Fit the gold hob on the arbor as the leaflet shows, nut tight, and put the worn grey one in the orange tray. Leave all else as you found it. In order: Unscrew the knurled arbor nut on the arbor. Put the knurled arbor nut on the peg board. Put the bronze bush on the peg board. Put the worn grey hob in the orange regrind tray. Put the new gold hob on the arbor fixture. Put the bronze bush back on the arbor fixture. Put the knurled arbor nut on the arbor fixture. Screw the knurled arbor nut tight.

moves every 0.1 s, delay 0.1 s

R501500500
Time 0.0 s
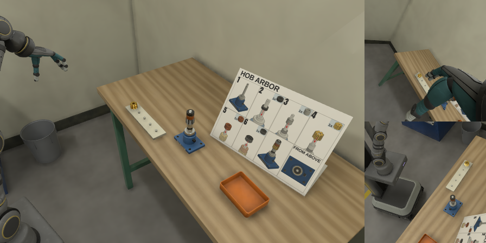C541 R392619450499600500564501576080t513490603i518589604m503590605e371628374

B504499497
B514496490
B527492480
B541488471
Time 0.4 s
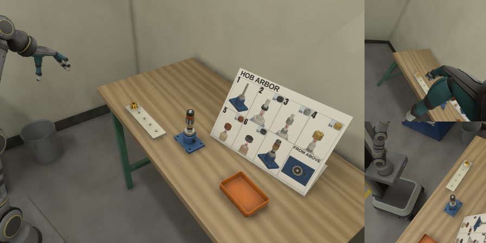C541 R396619451499600500566501575080t513490603i518589604m503590605e373628375

B552484463
B559481457
B563480454
B563480454
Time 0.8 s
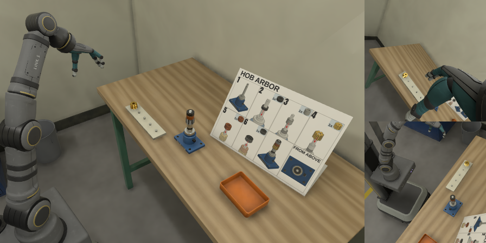C541 R427619458499600500573501568080t513490603i518589604m503590605e393628384

B559481457
B552484462
B542487469
B529491478
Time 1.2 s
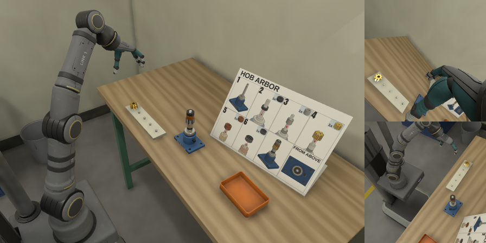C541 R460619462498600500581501559080t513490603i518589604m503590605e419628392

B515496489
hold
hold
R500499499
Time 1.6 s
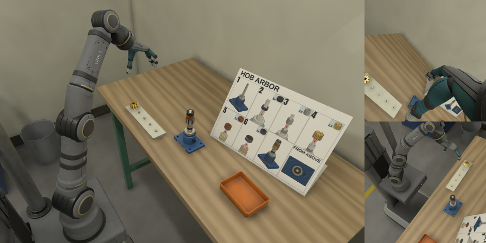C541 R468619462499600500582501557080t513490603i518589604m503590605e428628394

hold
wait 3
Ri499500500m500489500
Ri497500500m500467492
Ri496500500m501452473
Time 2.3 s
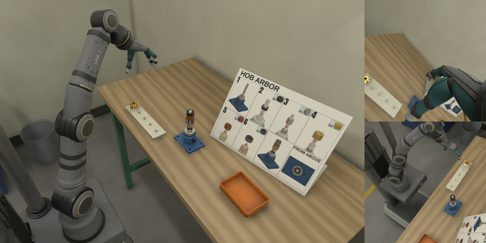C541 R468619462499600500582501557080t513490603i518589604m503587605e428628394

Ri496500500m502460461
Rm502480466
hold
Rm500499493
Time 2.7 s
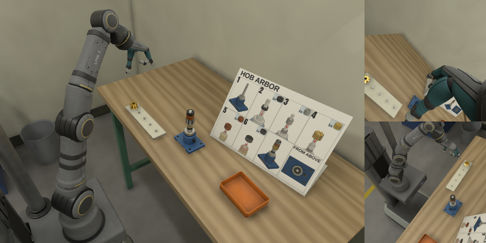C541 R468619462499600500582501557061t513490603i513588604m505538569e428628394

hold
R503501498t500501500i500501500
R509503496
R516507492t500503501i500499500
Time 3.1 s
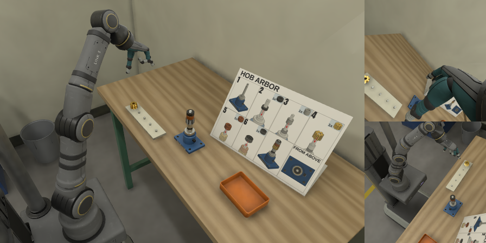C541 R468619462499600500582501557059t513490603i513588604m505537562e428628394

R525511489i500498501
R532514485t500504501i500497501
R539515482t500505501i500495501
R543517480t500516503i500484503m500500499
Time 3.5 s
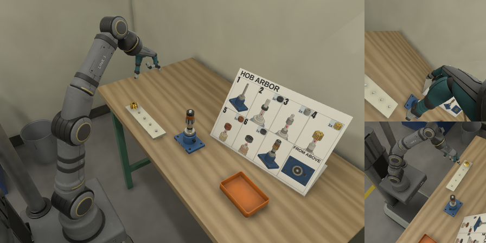C541 R476623458499600500582501557055t513494604i513586605m505537562e428627389

R546519480t500503500i500496500m501500500
R546521481t500510501i500491501m500500499
R546522482t500493498i500506498m500500501
R544521483t500499499i500500499
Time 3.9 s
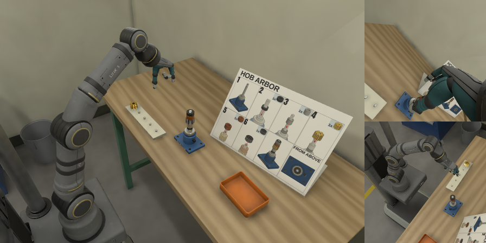C541 R491630452498600500582501557040t513503606i513575607m505537562e429626385

R541519484i500500499
R536517486t500502500i500496500
R529513488t500503500
R520510491
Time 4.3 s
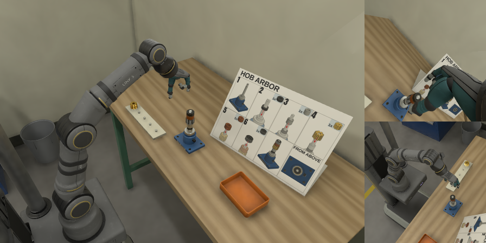C541 R505636446498600500582501557042t513501605i513575606m505537563e432626385

R511505495
Rt500508500i500490500m500500499
Rt501521499i502478498m500500497
Rt500500499i500502500m500500499
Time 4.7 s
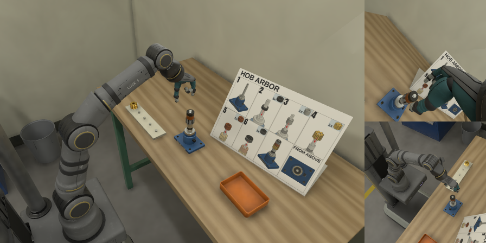C541 R508638445499600500582501557034t513507605i513569606m505537562e433627385

Rm500500501
Rt499489500
Rm500500501
hold
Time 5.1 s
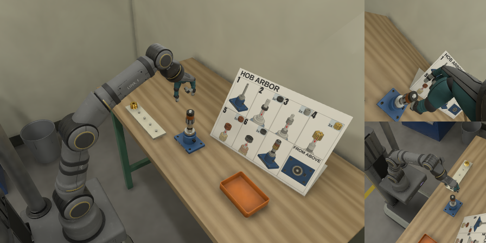C541 R508638445499600500582501557038t513505605i513574606m505537563e433627385

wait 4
R502503499t500501500i500499500
R504506498t500504500i500497500
R507511497
R509515497i500497500
R511518497t500504500i500496500
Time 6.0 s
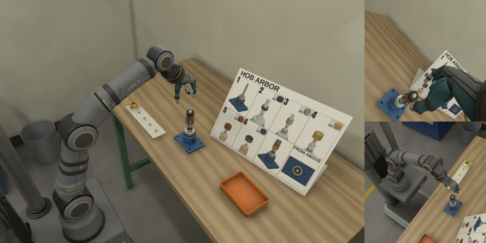C541 R509640444499600500582501557035t513507605i513572606m505537563e433627384

R511520497t501522497i501478497m500500498
R510521496t500500499i500500499m500500499
R508522497500499500500t500496500i500505500m500500501
R504522497m500500501
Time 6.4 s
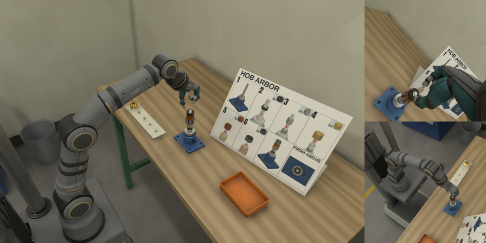C541 R513646443499600500582501557016t513519604i513559605m505537561e433626383

R502521498
R500517499
R500512500
R500506500
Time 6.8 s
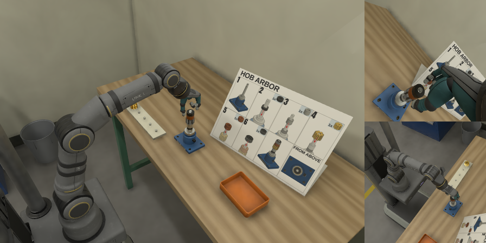C541 R514653443499600500582501558031t513509605i513570606m505537562e431626382

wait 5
R501500500
hold
hold
R501499501t500506500i500496500
R500499502
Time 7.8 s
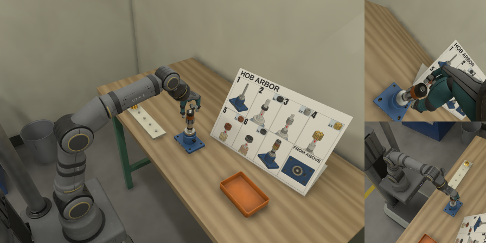C541 R514655443499600500582501558031t513509605i513570606m505537562e431626382

Ri500495500
Rt500505499i500495499
Rt502520496i502481496m500500498
Rt500505499i500494499m500500499
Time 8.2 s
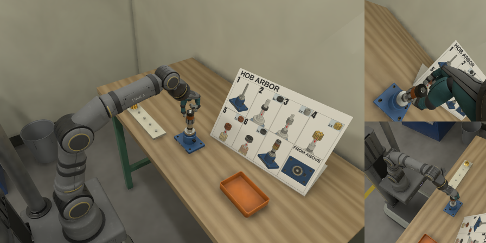C541 R513655443499600500582501558023t513515605i513564605m505537562e431626382

Rt500496501i499504501m500500501
Rt499494501m500500501
Rt499495501i499505501
Rt500498500i500501500
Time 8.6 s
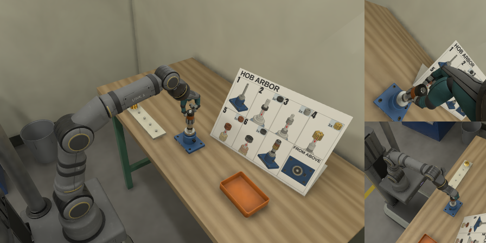C541 R513655443499600500582501558020t513517605i513562605m505537562e431626382

hold
Rt500505500i500496500
Rt500506500i500495500
Rt500506500i500495500
Rt500505500i500494500
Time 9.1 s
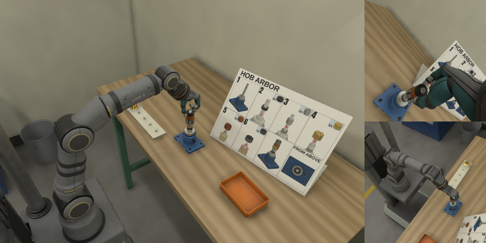C541 R513655443499600500582501558018t513518605i513561606m505537562e431626382

Rt500501500i500498500
Rt501506499i501494499
R501500500t501511497i501489497m500500497
Rt501515496i502486496
hold
Rt501515496i502486496m500500497
Rt501511498i501490498
Rt500507499i500493499m500500497
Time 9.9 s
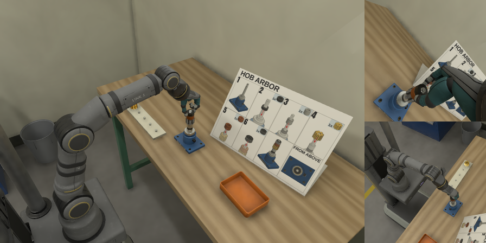C541 R513655443499600500582501558014t513520605i513557605m505537559e431626382

Rm500500497
hold
hold
hold
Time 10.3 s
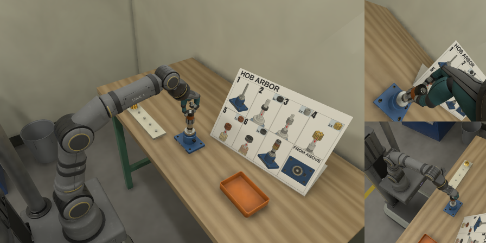C541 R513655443499600500582501558015t513520605i513558606m505537555e431626382

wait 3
R501500499500497500500
R501500499500491500500
R501500499500485500500
R501500500500481501500
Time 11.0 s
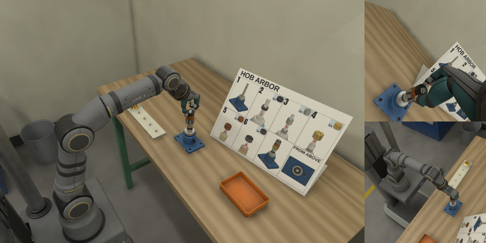C541 R513655443499600500578501562015t513520605i513558606m505537555e431626382

R501500500500480501500
R501500500501480501500
R501500500501480500500
R501500500501480500500t498509498i501492498m500501499
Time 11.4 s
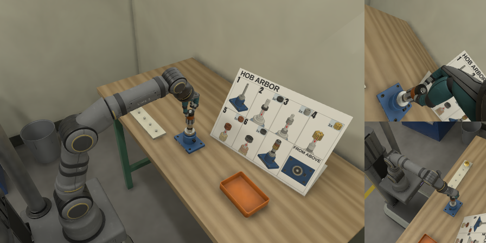C541 R513655443498600499562502578014t514520605i512557606m505537555e434626382

R501500500500480500500
R501499500500480500500t498511497i502490497
R501500500500480500500t498512497i502489497m500500499
R500500500500480500500t498514497i502488497
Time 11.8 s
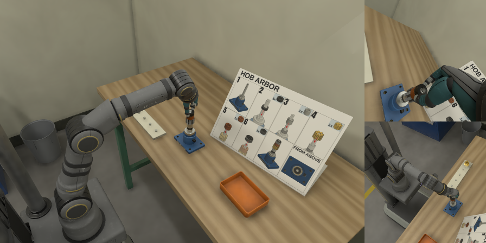C541 R513655444499600499542501591014t514520605i513557605m505538554e438628383

R501500500500480500500t499515496i502487496
R501499500500480500500
R501500499500480500500
R500500499500484500500
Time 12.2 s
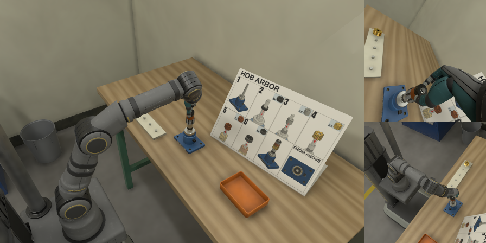C541 R513655444499600499520501598014t513520605i513556605m505537553e443630384

R500500499500490501500
hold
hold
hold
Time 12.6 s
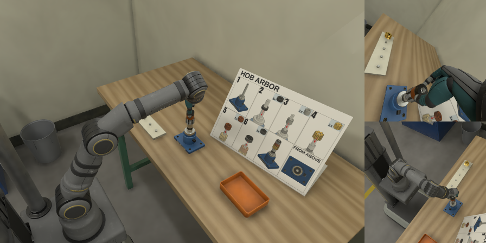C541 R513655444499600499508501600014t513521605i513557605m505537553e447632385

Rt499511497i501489497
Rt500504499i501496499
Rt500499500i500501500
Rt500499500i500501500
Rt500498500i500502500
Rt500498500i500502500
Rt500498500
Rm500500501
Rm500499505
Rt499500500m500499506
Rm500499506
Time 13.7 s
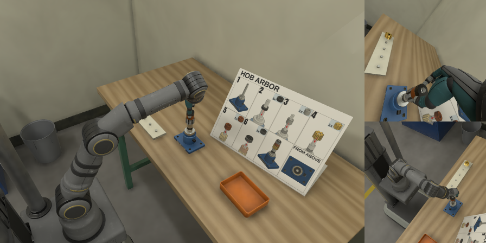C541 R513655444498600499508502600019t513517605i513561605m505537554e447632385

Rm500500505
hold
hold
R501500500500507500500
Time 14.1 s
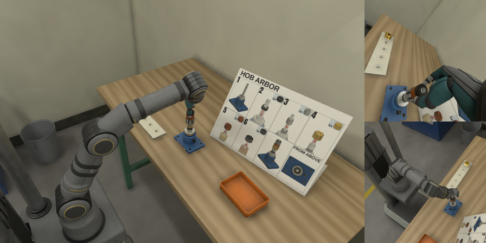C541 R513655444498600499508502600019t513517605i513561605m505536561e447632385

R501500500500519500500
R500499500500531500500
R500499499500537500500
R501499499500540500500
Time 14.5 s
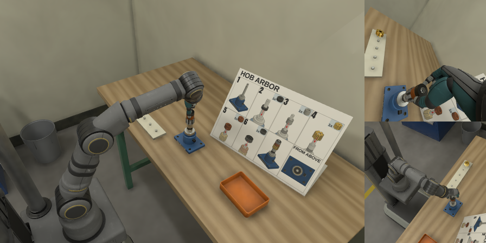C541 R513655444498600499525502597019t513517605i513561605m505536562e443630384

R501500499500540500500
R501500500500540499500
R500500500499539499500
R501499500499539499500
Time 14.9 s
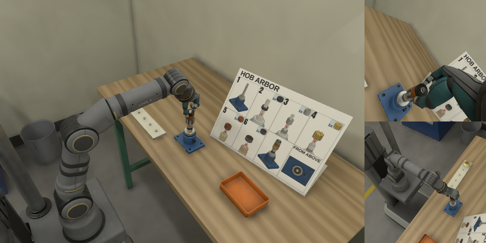C541 R513655443497600500566502575019t513517605i513561605m505536562e434626382

R501499500500533500500
R501499500501521500500
hold
hold
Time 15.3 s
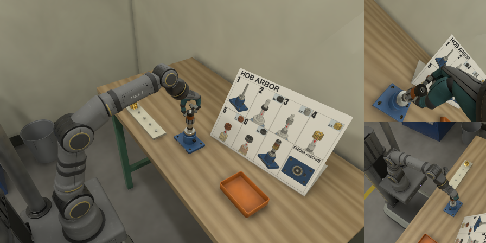C541 R514655443498600500590502544019t513517605i513561605m505536562e431626383

hold
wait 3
Rt500506500i500495500
hold
Ri500495500
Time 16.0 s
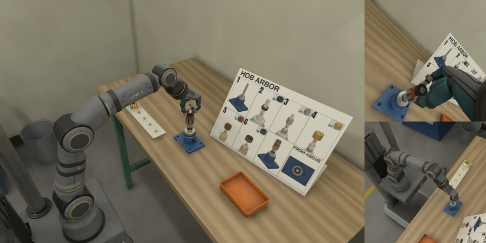C541 R514655443498600501590502543016t513519605i513559605m505536562e431626383

Rt500503499i500497499
Rt501508498i501492498m500500499
Rt501513497i502488497m500500497
Rt501515496i502486496
Rm500500497
Rm500500497
hold
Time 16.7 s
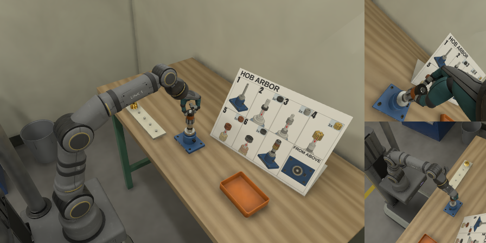C541 R514655443498600501590502543013t513521604i513557605m505536558e431626383

Rm500500497
hold
hold
Rm500500498
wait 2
R500500500500493500500
R500500500499481500500m500501499
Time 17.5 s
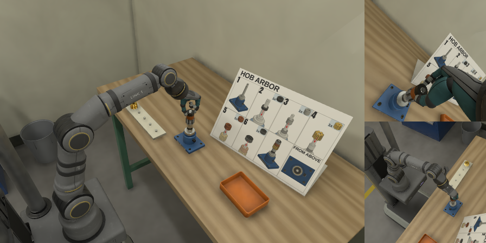C541 R514655443498600501590502543013t512521604i513557605m506537554e431626383

R501500500500469500500
R501499500500462500500
R501499500500460500500
R501499500500460500500
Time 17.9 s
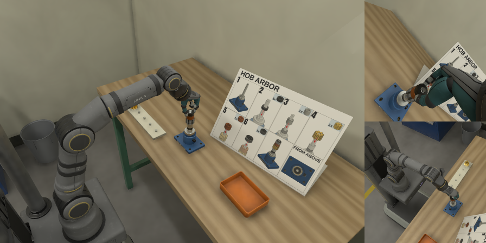C541 R513655443498600500575502566014t513521604i513557605m506537553e432626382

R501499500500460500500
R501500500501460500500
R501500500501460500500
R501500499501467500500
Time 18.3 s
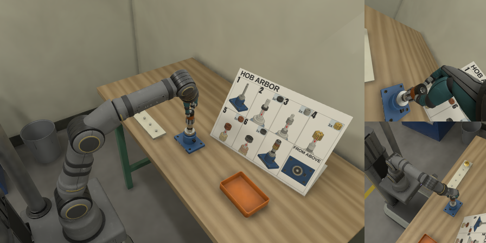C541 R513655443498600498537502593014t513521604i513557605m506538553e440628383

R500500499500479500500
R500500499
hold
hold
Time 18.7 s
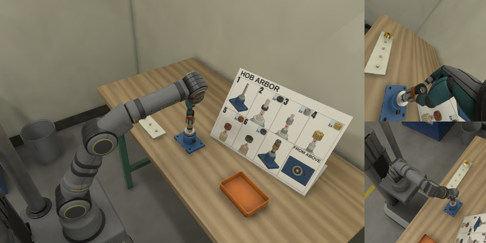C541 R513655443499600499508501600014t514521604i513557605m506538553e447632385

hold
hold
R500499500t498514496i502486496
R500498500
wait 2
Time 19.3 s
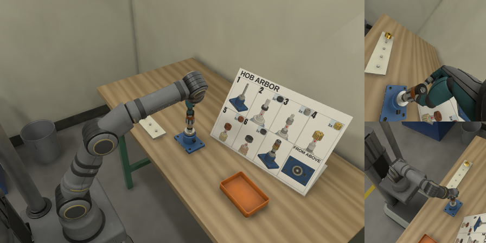C541 R513655443499600498508502600014t513521604i512557605m506538553e447632385

R500500500
hold
hold
hold
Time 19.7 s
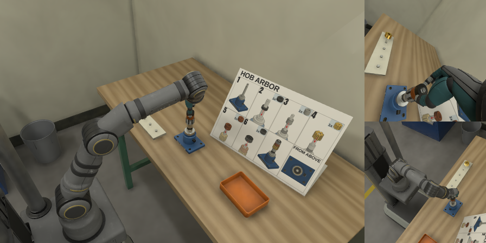C541 R513655444499600499508502600014t512521604i512557605m506538553e447632385

hold
hold
hold
hold
hold
Rt502514497
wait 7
Rt501510498i502490498
Rt500503500i500497500
Rt500499500i500501500
Rt500499500i500501500
Rt500498500i500502500
Rt500498500i500502500
hold
Rt500498500m500500501
Rt500499500m500499505
Rm500498506
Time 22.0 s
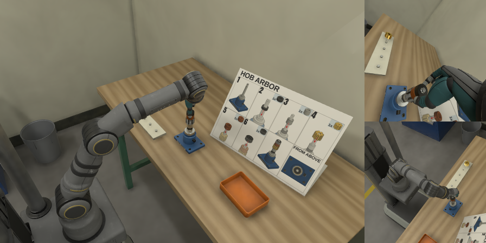C541 R513655444499600499508502600019t512517605i512561605m506538553e447632385

Rm500499506
Rm500500505
Rt500501500
hold
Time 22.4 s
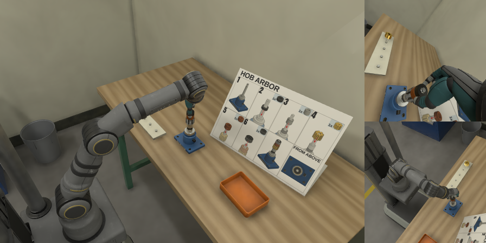C541 R513655444499600499508502600019t512517605i512561605m506536560e447632385

hold
hold
Rm500500501
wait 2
R500500500500507500500
R500500500500519500500
R500499500500531500500
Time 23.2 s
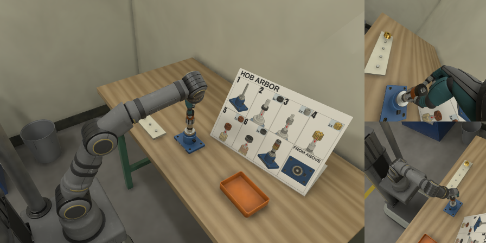C541 R513655444499600498512502599018t513518605i512561605m506536562e447632385

R501499499500538500500
R501499499500540500500
R501500499500540500500
R500499499500539500500
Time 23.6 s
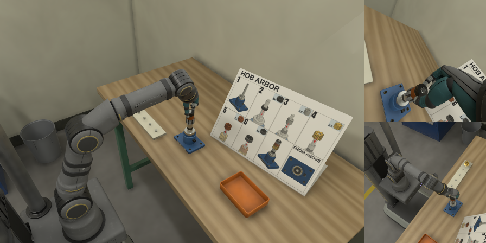C541 R513655443498600499552502585018t513518605i512561605m506536562e437628383

R500499500500539500500
R500499500500540499500
R501500500500533499500
R501500500500521499500
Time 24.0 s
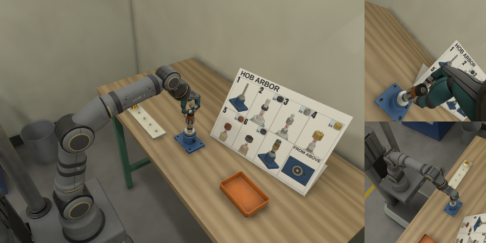C541 R513655443498600500584502554018t513518605i512561605m506536562e431626382

hold
R501500500
hold
hold
hold
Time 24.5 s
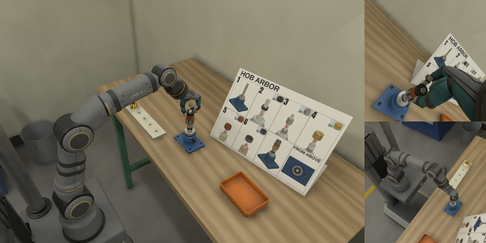C541 R514655443498600500590501543018t513518605i512561605m506536562e431626383

hold
Rt500506500i500494500
hold
Rt500506500i500494500
Rt501504499i501496499
Rt501509498i502491498m500500498
Rt501514496i502486496m500500497
Rt501515496i502486496
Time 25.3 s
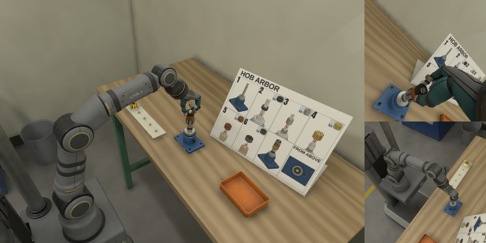C541 R514655443498600500590501543013t513521605i513557606m506536561e431626383

Rt501516496i502485496m500500497
Rm500500497
hold
Rm500500497
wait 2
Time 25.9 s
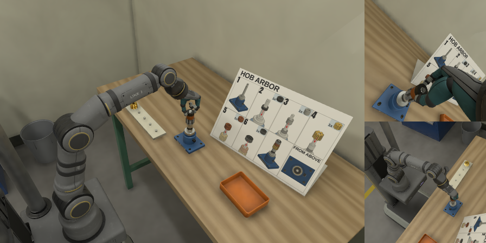C541 R514655443498600500590501543013t513521605i513557606m506536556e431626383

Rm500500498
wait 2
R501499500500493501500m500501499
R501500500500481501500
R501500499500469500500
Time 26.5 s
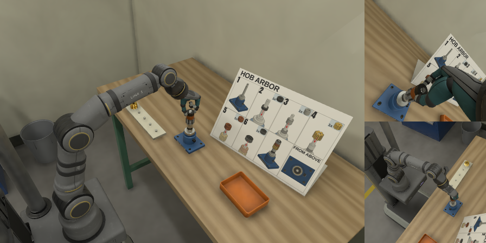C541 R513655443498600500589502546013t513521605i513557606m506537553e431626383

R501500499500462500500
R501499499500460500500
R501499500500460500500
R501499500501460500500
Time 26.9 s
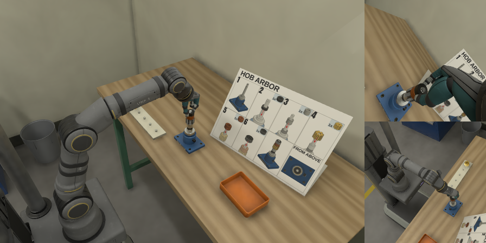C541 R513655443498600499562502578013t513521605i513557606m506537553e434626382

R501500500501460500500
R501500500500460500500
R501500500500467500500
R501500499500479500500
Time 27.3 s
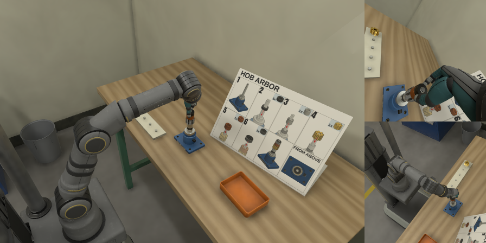C541 R513655443499600498521502598013t514521605i513557606m506537553e442630384

hold
hold
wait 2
R501499500
Rt499515496m500501499
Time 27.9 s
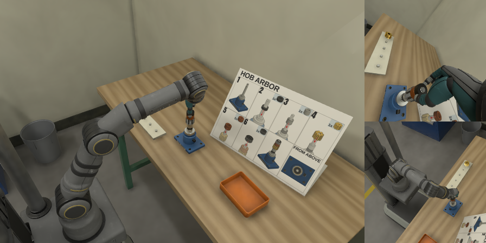C541 R513655443499600498508502600013t514521605i513557606m506537553e447632385

R500498499
R500498499
hold
R500500499
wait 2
R501499500
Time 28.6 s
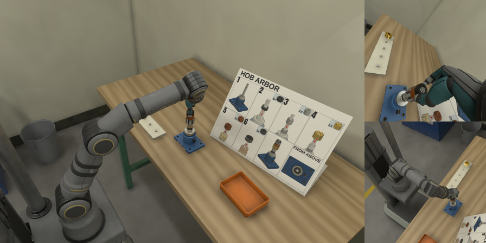C541 R513655443499600498508502600014t513521605i513557606m506538552e447632385

hold
hold
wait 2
Rt498515495
Rt501515496
